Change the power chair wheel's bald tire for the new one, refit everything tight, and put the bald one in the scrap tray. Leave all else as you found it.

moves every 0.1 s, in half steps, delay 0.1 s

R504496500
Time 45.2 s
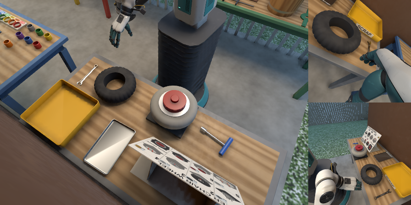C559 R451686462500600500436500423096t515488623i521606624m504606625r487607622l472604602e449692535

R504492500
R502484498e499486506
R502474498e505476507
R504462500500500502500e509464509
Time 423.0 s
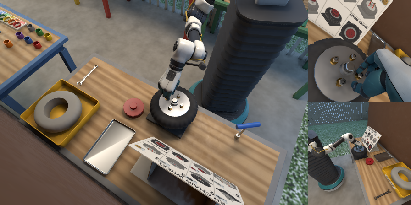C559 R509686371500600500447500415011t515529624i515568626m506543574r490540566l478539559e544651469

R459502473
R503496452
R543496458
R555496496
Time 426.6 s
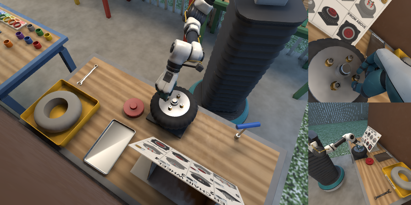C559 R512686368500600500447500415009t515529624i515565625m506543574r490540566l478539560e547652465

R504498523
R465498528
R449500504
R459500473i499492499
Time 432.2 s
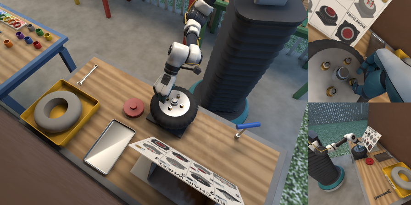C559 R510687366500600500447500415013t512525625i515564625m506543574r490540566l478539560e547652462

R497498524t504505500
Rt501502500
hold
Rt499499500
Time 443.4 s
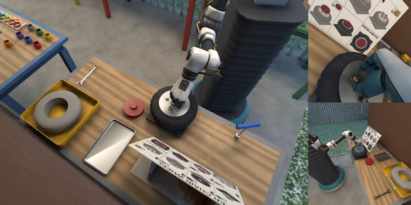C559 R526687357500600500447500415009t515529624i515564625m506543574r490540566l478539560e563657453

Ri500501500
hold
hold
R500498502
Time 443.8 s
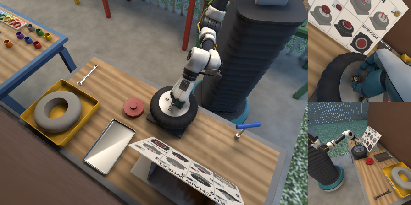C559 R526687357500600500447500415009t515529624i515564625m506543574r490540566l478539560e563657453

R500498502
hold
hold
R522498504
R533500510
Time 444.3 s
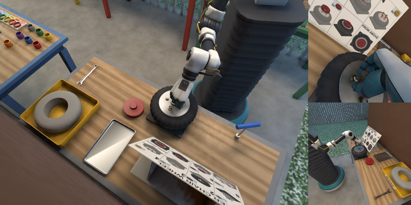C559 R527687358500600500447500415009t515529624i515564625m506543574r490540566l478539560e563657453

R508498521
R471496527i500499500
R453496505
R462496476i499493499
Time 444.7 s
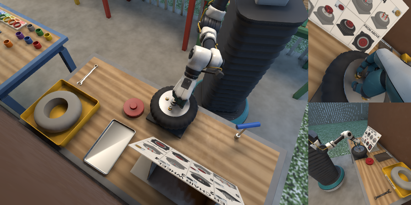C559 R524687360500600500447500415010t515529624i515566626m506543574r490540566l478539560e560657456

R505492458
R544496465i500499500
R553496498
R537496528t506507500
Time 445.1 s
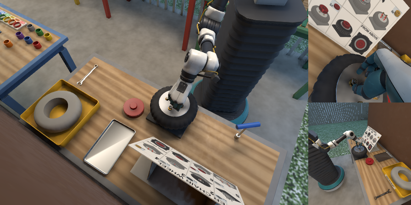C559 R527687354501600500447500415013t513526625i515564625m506543574r490540566l478539560e565657450

R497500546t502502500
R462498538t500501500
R449496504i499500500
R459496473i499494499
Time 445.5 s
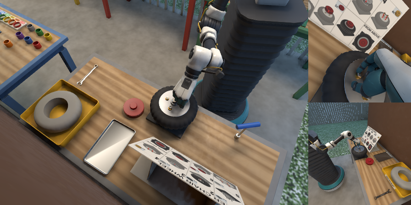C559 R526687361500600500447500415011t516530624i516568626m506543574r490540566l478539560e559657456

R505492454
R546494463
R557492498
R543492529t509507500
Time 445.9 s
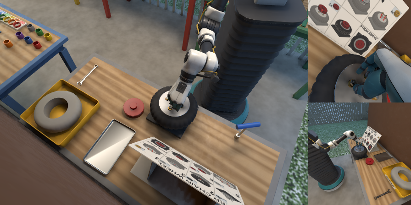C559 R527687354501600500447500415014t510524625i515564626m506543574r490540566l478539560e565657450

R499500546t503503500
R460502538t501501500
R449500504t499500500
R460504477
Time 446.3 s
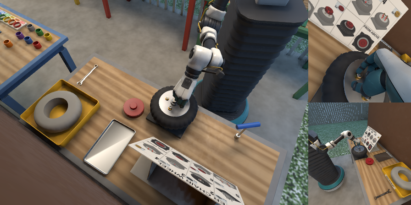C559 R524687360500600500447500415009t516530625i515566626m506543574r490540566l478539560e559657456

R507496458
R548496467
R556494500
R539494530t507506499
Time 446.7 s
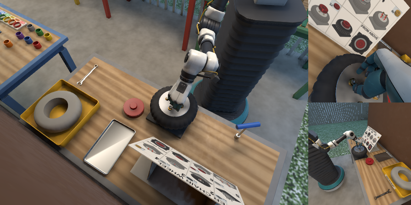C559 R529687355500600500447500415011t513528625i515564626m506543574r490540566l478539560e565657450

R495500548t502502499
R457502540
R445500506
R456500477i498493498
